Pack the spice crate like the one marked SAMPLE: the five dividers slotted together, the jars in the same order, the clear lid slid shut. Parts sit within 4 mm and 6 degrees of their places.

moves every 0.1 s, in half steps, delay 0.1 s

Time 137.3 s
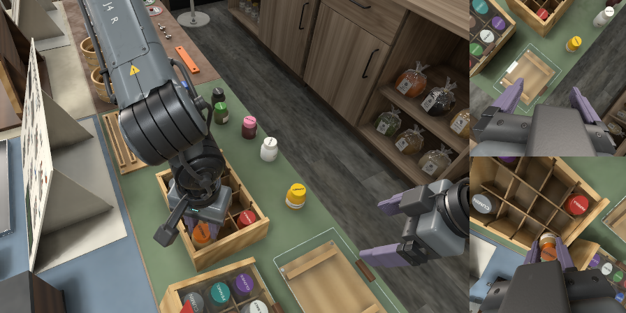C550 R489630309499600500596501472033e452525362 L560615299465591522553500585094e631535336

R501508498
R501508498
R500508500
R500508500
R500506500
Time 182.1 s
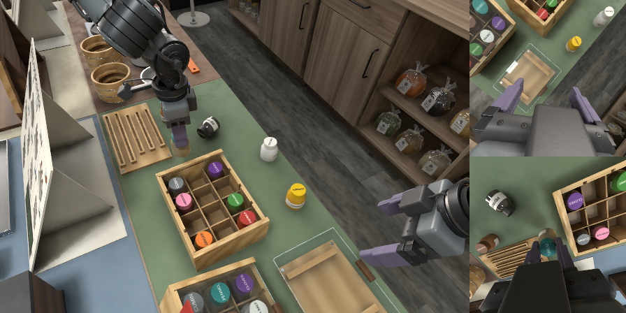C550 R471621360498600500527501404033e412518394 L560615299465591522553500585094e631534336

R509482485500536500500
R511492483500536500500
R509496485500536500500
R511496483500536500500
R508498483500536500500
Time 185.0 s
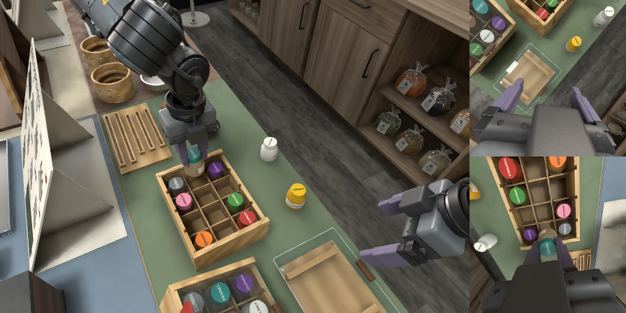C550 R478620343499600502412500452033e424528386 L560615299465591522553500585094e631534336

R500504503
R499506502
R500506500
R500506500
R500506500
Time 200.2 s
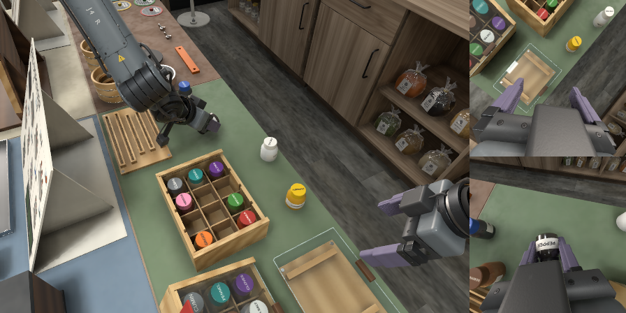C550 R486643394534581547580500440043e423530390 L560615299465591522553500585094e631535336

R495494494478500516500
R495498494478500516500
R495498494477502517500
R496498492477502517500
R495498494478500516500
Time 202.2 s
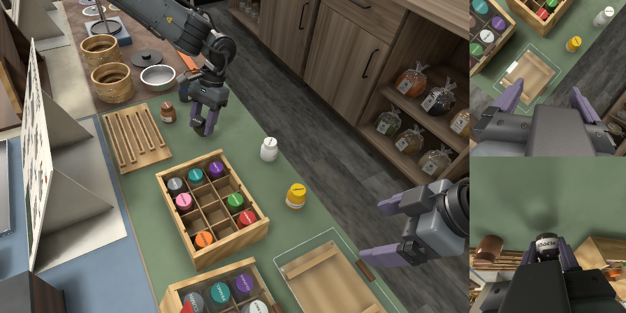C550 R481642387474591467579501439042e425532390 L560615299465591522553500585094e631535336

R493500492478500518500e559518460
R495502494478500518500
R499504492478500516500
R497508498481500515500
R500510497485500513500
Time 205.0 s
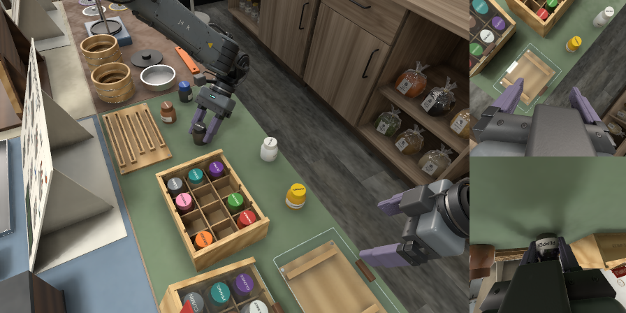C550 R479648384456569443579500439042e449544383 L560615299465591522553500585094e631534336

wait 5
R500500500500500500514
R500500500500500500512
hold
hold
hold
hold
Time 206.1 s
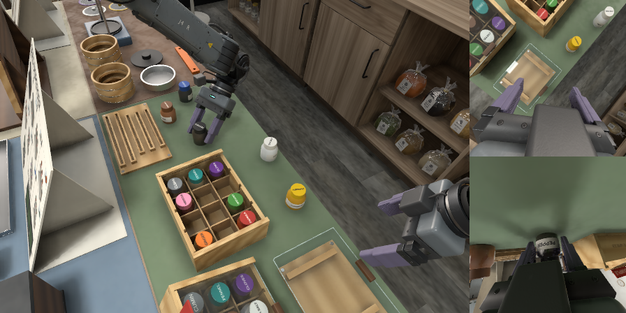C550 R479648385456570443579500439054e448544383 L560615299465591522553500585094e631534336

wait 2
R500496500504500498500
R500490500509500495500
R500484500512500491500
R503482502516500489500
R502480504520500488500
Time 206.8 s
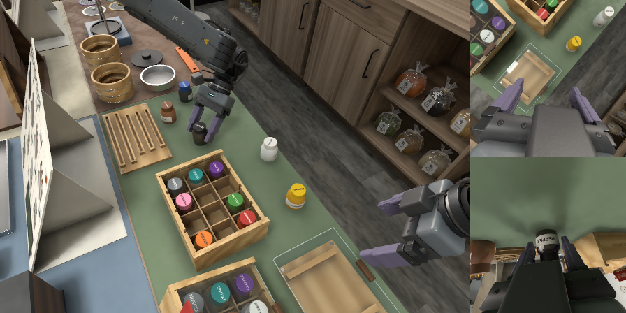C550 R480646385459574447579501439054e445541382 L560615299465591522553500585094e631534336

R502478504522500484500
R502480501523500483500
R502482501523498483500e465460486
R502486501522498484500
R500488500522498484500e460462499
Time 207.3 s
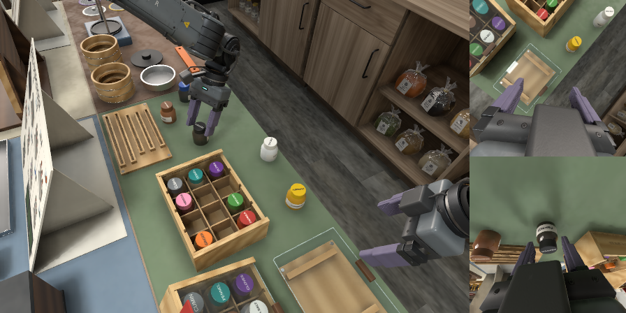C550 R480640385473590466580502440054e432529379 L560615299465591522553500585094e631535336

R499490502523498483500e452464516
R500490500523498483500e451470528
R503488500523498483500e454478533
R503488500523498483500e459484534
R500488500521498486500e466488534
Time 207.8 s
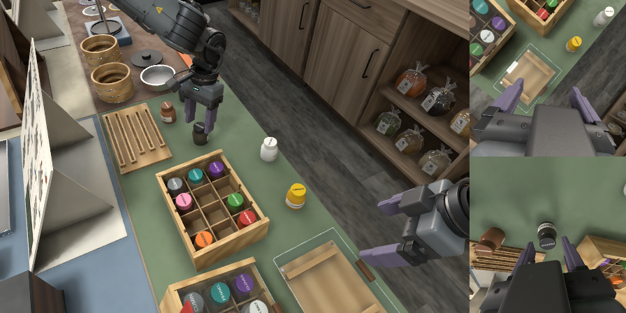C550 R480636385488598486582502442054e419522386 L560615299465591522553500585094e631535336

R499490502517498488500e475492532
R500494500513498490500e483496525
R500496500511498493500
hold
hold
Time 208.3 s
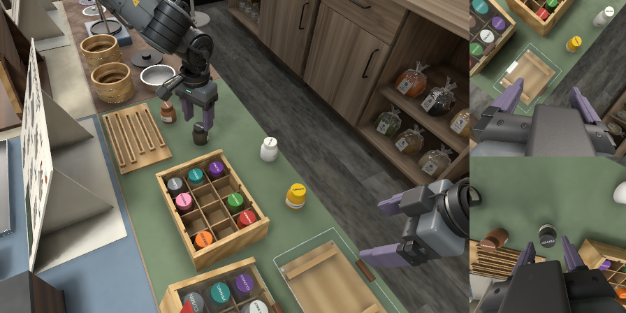C550 R480634386498600499583502444054e415521391 L560615299465591522553500585094e631534336

hold
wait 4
R502502501500500500490
R502506501500498497500
R502510501
R499514502500500500500
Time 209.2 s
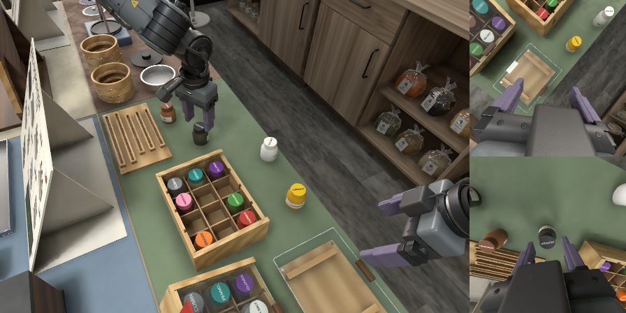C550 R480635386499600500583501445054e415521391 L560615299465591522553500585094e631534336

R500520500
R500524500
R500520500
R502514501
hold
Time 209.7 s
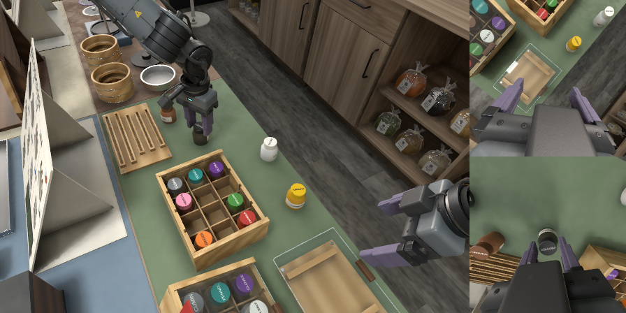C550 R480641386499600500583501444044e417524391 L560615299465591522553500585094e631534336

R500502500
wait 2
R500500500500500500460
R500500500500500500460
R500500500500500500460
hold
R500500500500500500466
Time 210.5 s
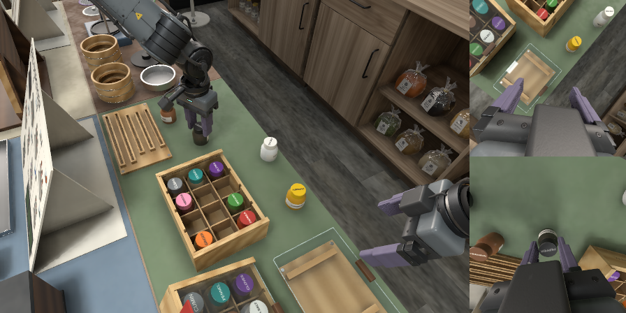C550 R480641386499600500583501445034e417524391 L560615299465591522553500585094e631534336

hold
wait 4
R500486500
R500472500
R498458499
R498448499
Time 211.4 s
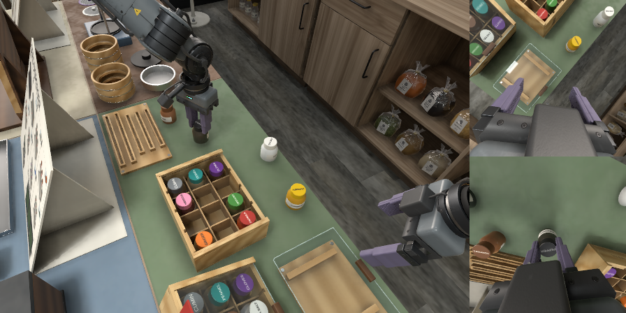C550 R481638386499600499583501445033e416523391 L560615299465591522553500585094e631534336

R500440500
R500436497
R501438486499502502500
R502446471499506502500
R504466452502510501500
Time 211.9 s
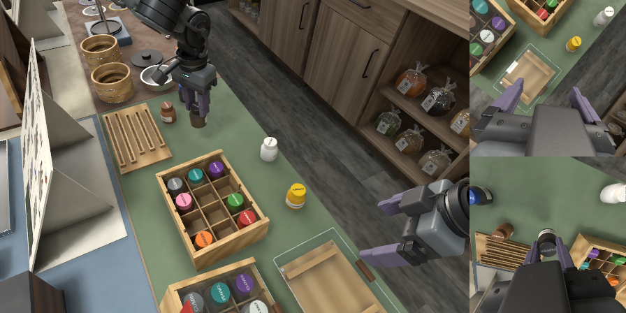C550 R480620384498600499582501443034e411514391 L560615299465591522553500585094e631534336

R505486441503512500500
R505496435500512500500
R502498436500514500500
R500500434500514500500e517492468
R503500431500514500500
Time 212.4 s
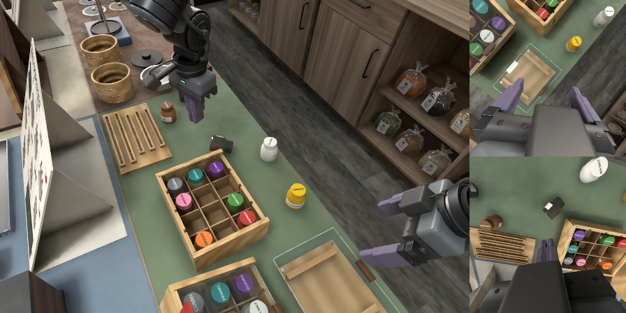C550 R481617369498600500576501435000e415513384 L560615299465591522553500585094e631534336

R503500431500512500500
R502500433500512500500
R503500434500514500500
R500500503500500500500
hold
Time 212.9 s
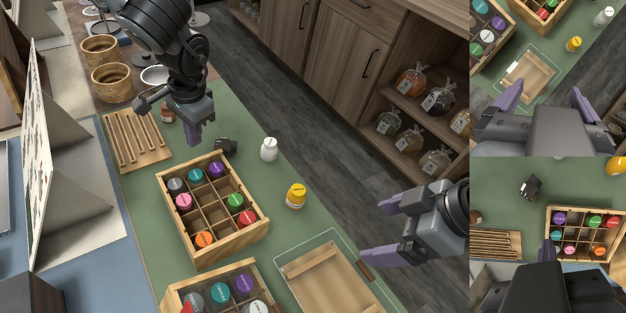C550 R482617350498600500567501426000e420512376 L560615299465591522553500585094e631535336

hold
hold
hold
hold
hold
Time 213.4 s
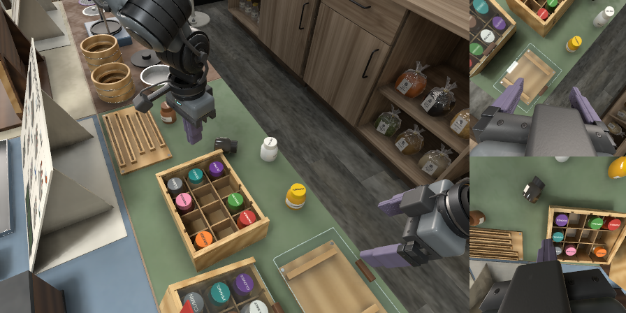C550 R482617354498600500569501428000e419512378 L560615299465591522553501585094e631534336

hold
hold
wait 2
R508502503500506500538
R518504506500514500500
R530506511500520500500
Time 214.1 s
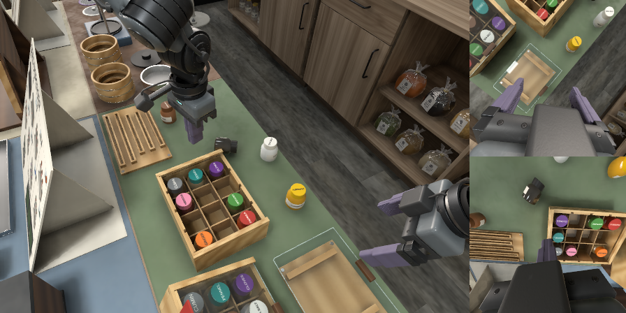C550 R483617354498600500565501424000e420514378 L560615299465591522553500585094e631535336

R535508514500526500500
R542510518500530500500
R546510518500532500500
R548512517500532500500
R548512517500532500500
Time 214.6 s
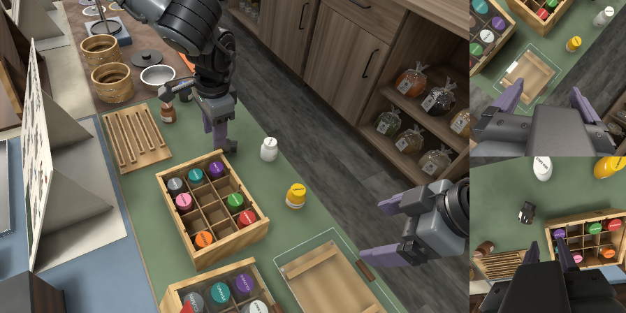C550 R493619358498600501544501410038e425519376 L560615299465591522553500585094e631535336

R546512518500534500500
R546512518500534500500
R545512517500532500500e536526493
R544512519500532500500
R545510520500532500500
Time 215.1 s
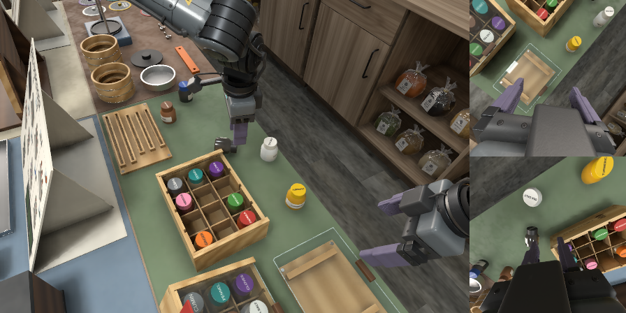C550 R505623362499600501514501401038e435528375 L560615299465591522553500585094e631535336

R547508521500532500500
R546510518500532500500
R546510518500534500500
R546510518500534500500
R545514517499532502500
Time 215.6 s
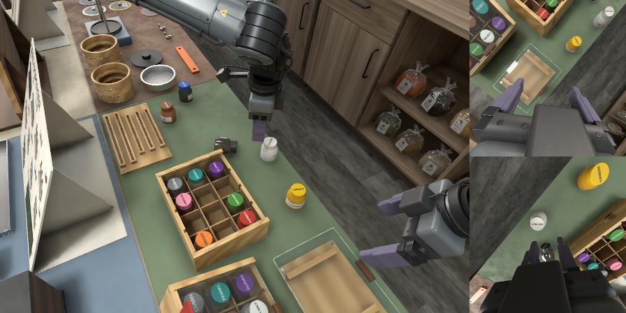C550 R518626368499600502482501402038e445536375 L560615299465591522553500585094e631535336

R536524515500526500500
R526534512500518500500
R514534505500510500500
R504526501
R500514500
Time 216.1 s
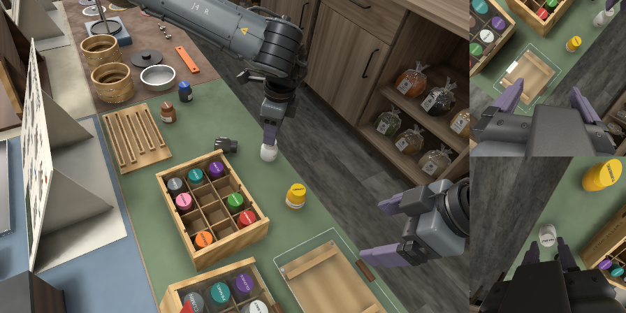C550 R525633371499600502464501407038e453543378 L560615299465591522553500585094e631535336

R500504500
hold
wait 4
R500502500500500500506
R503506500498498499500
R503510500
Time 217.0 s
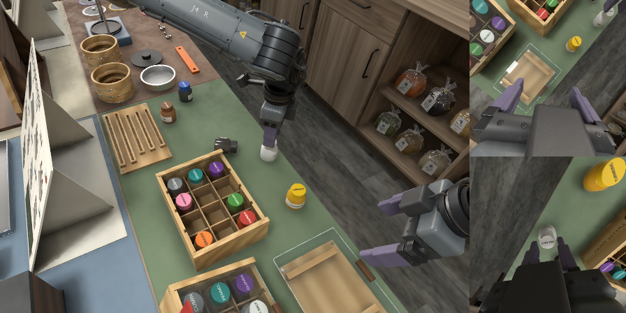C550 R525634370499600502465501406038e453543379 L560615299465591522553500585094e631535336

R500512500
R499518502
R499522502
R502518501e508500496
R501514498
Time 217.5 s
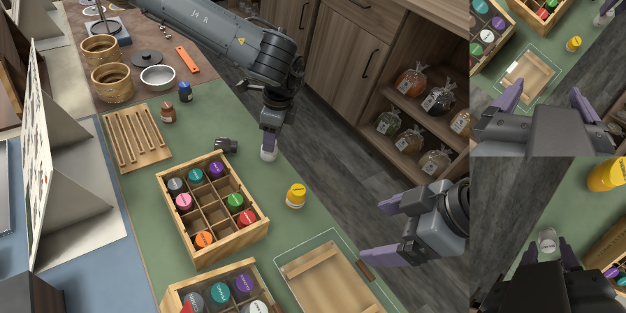C550 R525639371499600501465501406044e454544379 L560615299465591522553500585094e631535336

hold
hold
hold
hold
R500500500500500500460
R500500500500500500460
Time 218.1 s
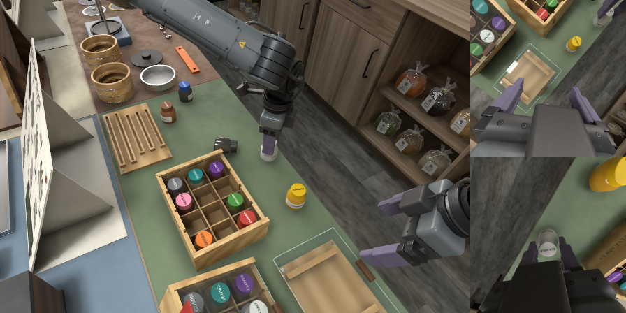C550 R525640370500600501466501406044e454544379 L560615299465591522553500585094e631535336

R500500500500500500460
hold
hold
R500500500500500500466
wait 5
R500498500
R500496500
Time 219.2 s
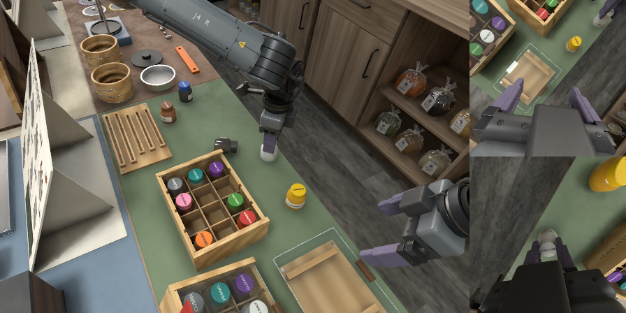C550 R525640371500600501466501406033e454544379 L560615299465591522553500585094e631535336

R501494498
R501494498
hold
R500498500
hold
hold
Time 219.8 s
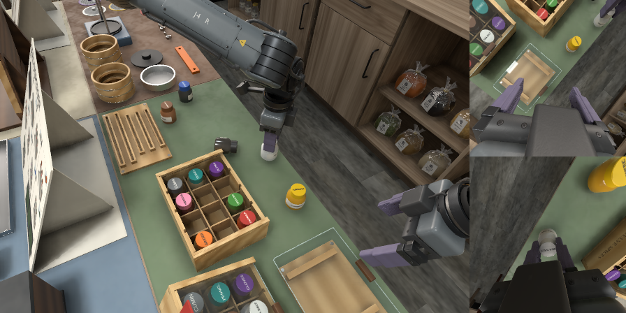C550 R525639370500600501466501406033e454543379 L560615299465591522553500585094e631535336

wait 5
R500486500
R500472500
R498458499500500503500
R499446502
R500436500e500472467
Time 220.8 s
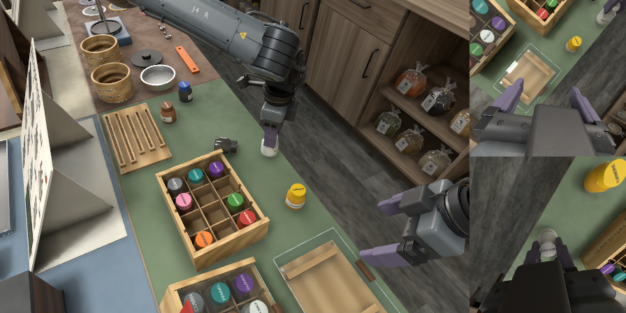C550 R525632370499600501466501406033e453542377 L560615299465591522553500585094e631535336

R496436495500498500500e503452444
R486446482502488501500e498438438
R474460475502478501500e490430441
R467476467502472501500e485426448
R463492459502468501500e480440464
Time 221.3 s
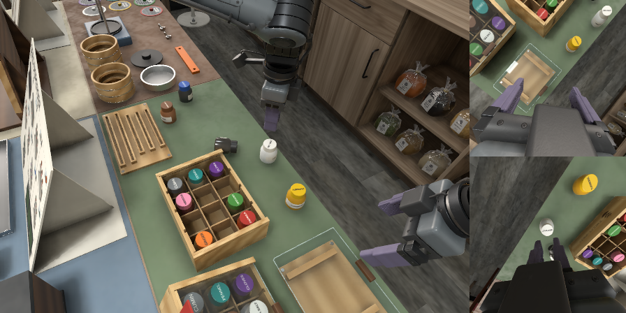C550 R521618366498600501477500403009e451525362 L560615299465591522553500585094e631534336

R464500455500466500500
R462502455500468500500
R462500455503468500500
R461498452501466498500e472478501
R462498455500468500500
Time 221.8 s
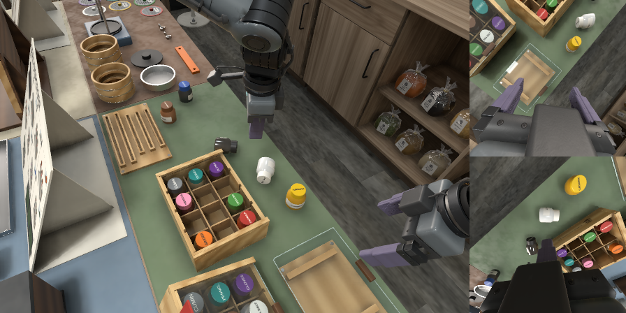C550 R513617356498600501505501400000e446518360 L560615299465591522553500585094e631534336

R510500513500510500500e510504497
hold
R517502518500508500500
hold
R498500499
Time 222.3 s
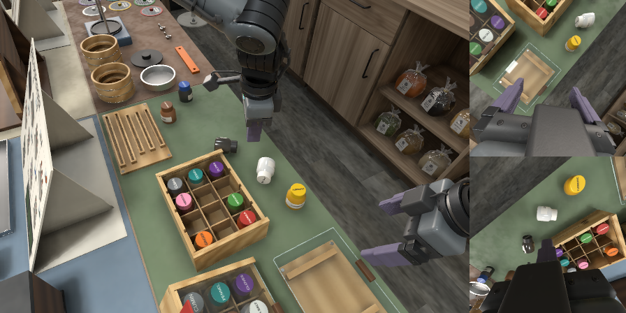C550 R512617354498600501507501400000e445517360 L560615299465591522553500585094e631535336

R504500501500502500538
R507502498500508500500
R509504492500516500500
R514506488500524500500
R518506486500530500500
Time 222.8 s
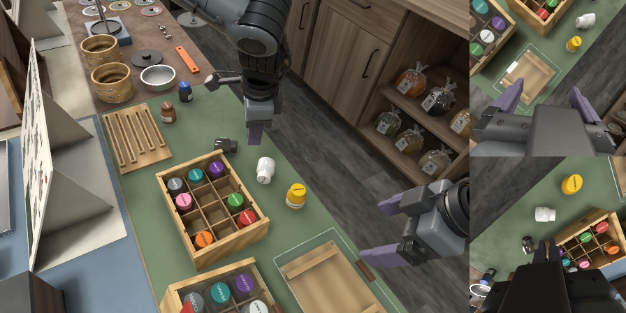C550 R513618353498600501501501400016e446518360 L560615299465591522553500585094e631535336

R521508486500534500500
R522508484500536500500
R521508483500536500500
R522508482500536500500
R522508484500536500500
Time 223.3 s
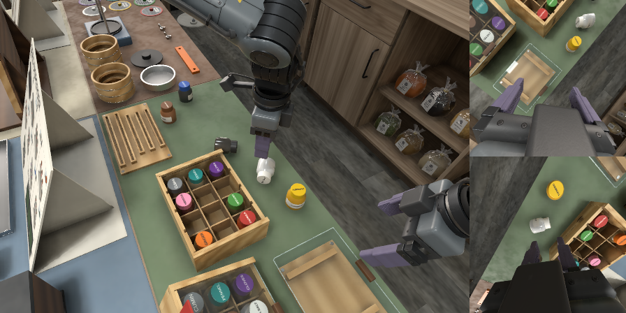C550 R518620349499600502469502405038e451522360 L560615299465591522553500585094e631535336

R522508484500536500500
R521508483498536499500
R522508482498536499500
R521510483500536500500
R522508484500536500500
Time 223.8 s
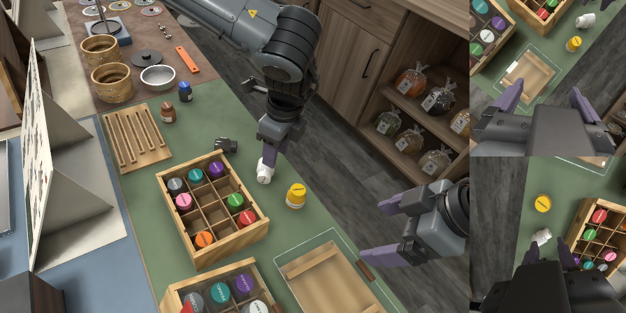C550 R524622344500600502436502423038e458528361 L560615299465591522553500585094e631535336

R521508486500534500500e526506500
R521506483500534500500
R522508482499536502500
R522510484499536502500
R522508484498536499500
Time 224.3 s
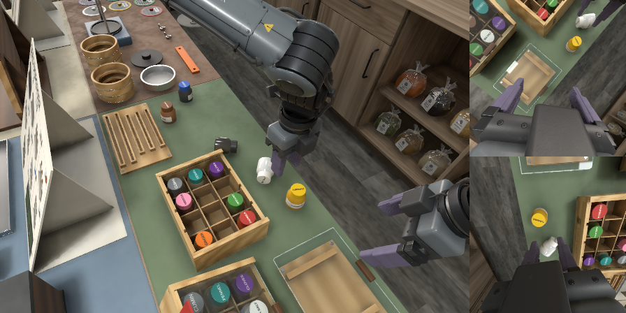C550 R529625340500600502414501449038e466531362 L560615299465591522553500585094e631534336

R522508482498536499500
R521510483500536500500
R521514486500534500500
R517522488500530500500
R513528490500522500500
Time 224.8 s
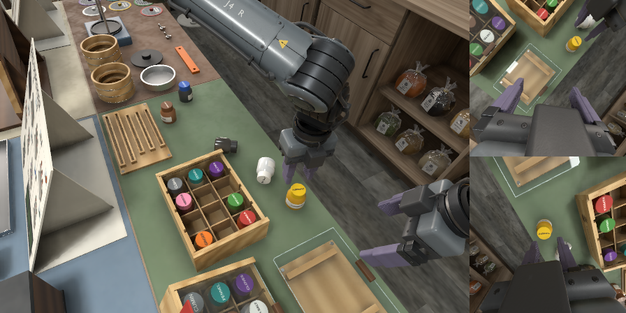C550 R534628337501600502402501478038e472533363 L560615299465591522553500585094e631534336

R506530495500510500500
R503524500
R499514502
hold
hold
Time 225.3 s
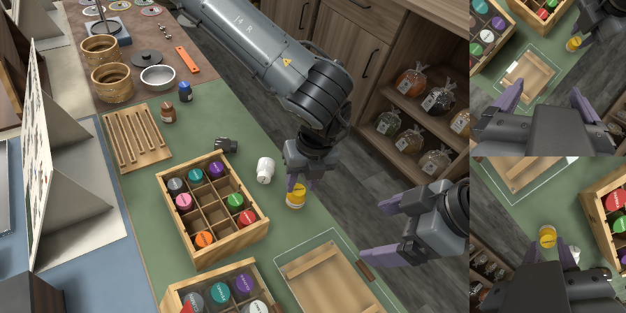C550 R536634336501600502401501488038e476536365 L560615299465591522553500585094e631534336

hold
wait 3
R501502498498502499506
R502506497
R501510498499500502500
R503512500
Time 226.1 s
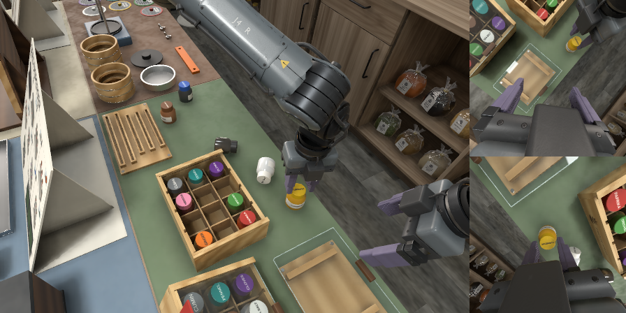C550 R536635335501600501401501489038e476536365 L560615299465591522553500585094e631534336

R502518501500500500500
R499522502
R500520500
R500514500
R500508500
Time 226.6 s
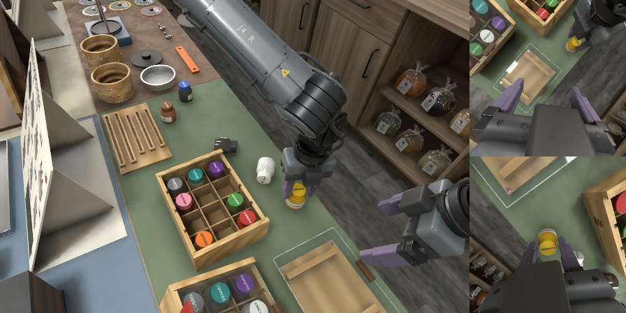C550 R536640335501600501401501489044e478537367 L560615299465591522553500585094e631534336

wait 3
R500500500500500500460
R500500500500500500460
R500500500500500500460
hold
R500500500500500500461
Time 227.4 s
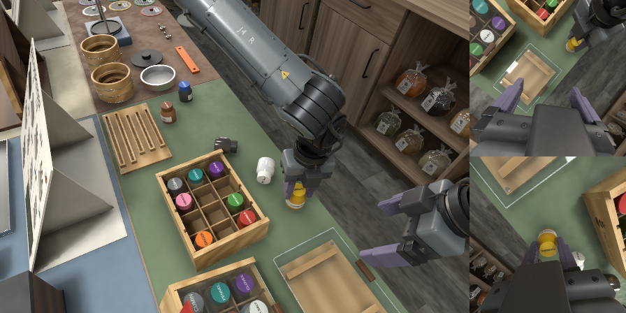C550 R536641335501600501401501489033e479538367 L560615299465591522553500585094e631534336

hold
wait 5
R500490500
R500478500e490490490
R498466499
R500458497
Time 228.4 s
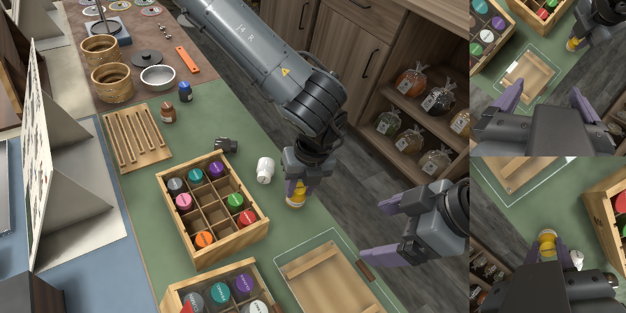C550 R536638335501600501401501489033e478537366 L560615299465591522553500585094e631534336

R501452498
R501450498
R497448498502494501500
R490450497502486501500
R481460495500478500500e475476483
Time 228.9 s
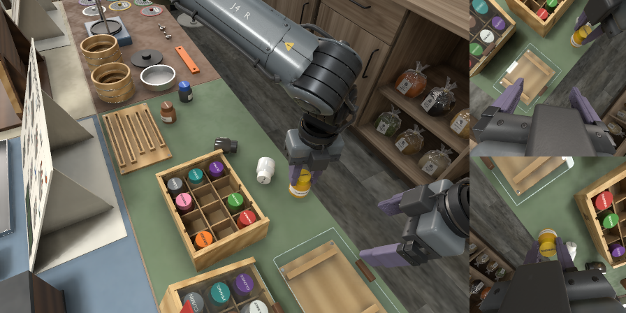C550 R536625335501600501401501487033e473533363 L560615299465591522553500585094e631534336

R475472493500472500500e472468478
R473484492501468498500e476464476
R473492492503466500500
R473494492500466500500
R472498494500468500500
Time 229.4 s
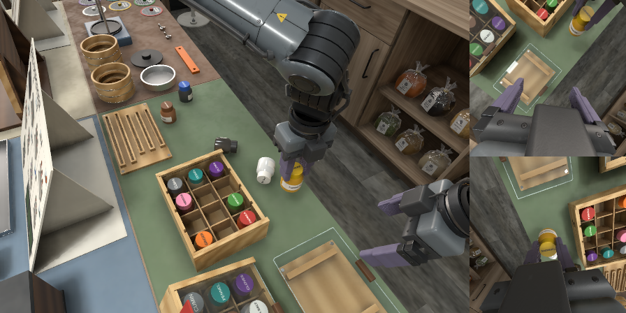C550 R529618333501600502408501461033e466525358 L560615299465591522553501585094e631534336

R471500492500468500500
R475500490500468500500
R476500492500468500500
R475500493500468500500
R475500493500468500500
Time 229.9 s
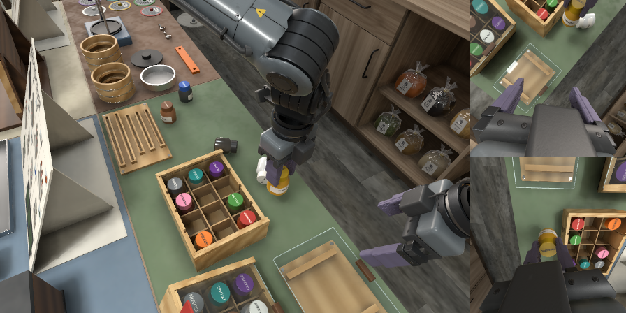C550 R522618330500600502427501432033e460521357 L560615299465591522553500585094e631534336

R473500492500468500500
R473498492500466500500e482478494
R472498491500466500500
R472500491500468500500
R472500494500468500500
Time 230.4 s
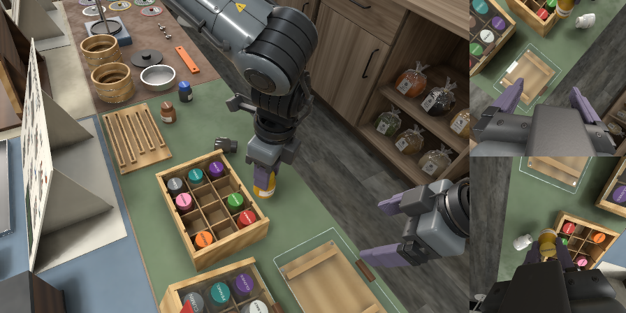C550 R516618328499600502449501414033e456517356 L560615299465591522553500585094e631534336

R473500492500468500500
R473502492500468500500e480494502
R472502494500468500500
R472500494500468500500
R472498491500468500500
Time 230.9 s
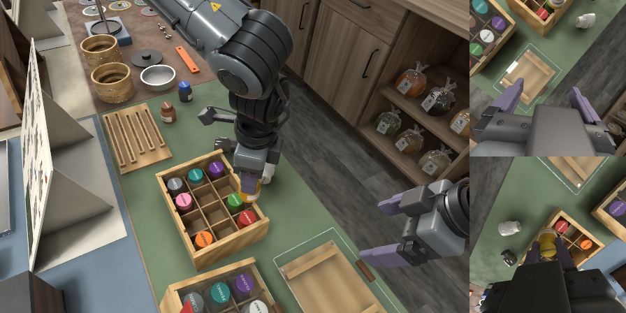C550 R509618326499600502478501402033e451515356 L560615299465591522553500585094e631535336

R472498491500466500500
R473500492500466500500
R475500493500468500500
R472500494500468500500
R473498492500468500500
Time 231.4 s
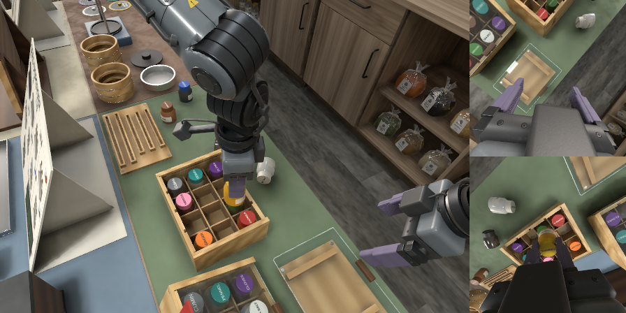C550 R502618324498600501510501400033e447511356 L560615299465591522553500585094e631535336

R473498492500468500500
R472500494500468500500
R475500493500470500500
R478502496500476500500
R485504496500484500500e497490498
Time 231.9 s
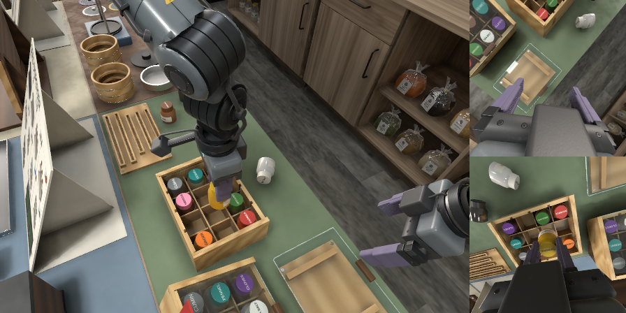C550 R495618322498600501539501408033e443507356 L560615299465591522553500585094e631535336

R491506498500490500500
hold
R500502500500498500500
hold
hold
